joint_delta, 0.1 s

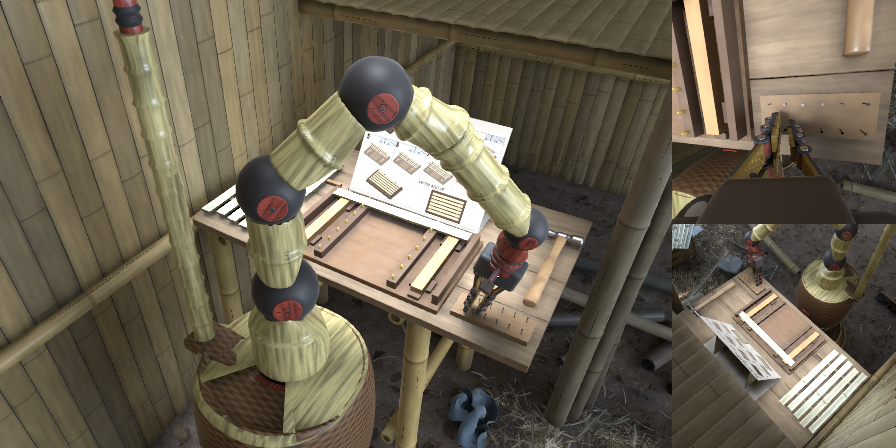R joints 49 -2 39 103 19 49 -62, 362 -278 824, 10 25 -96, 0 -97 -25, 11. Torso joints 76. Base. Camera -522 -485 1713, 66 44 -61, 54 -84 -2

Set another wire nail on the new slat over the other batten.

R501501499499499502500489
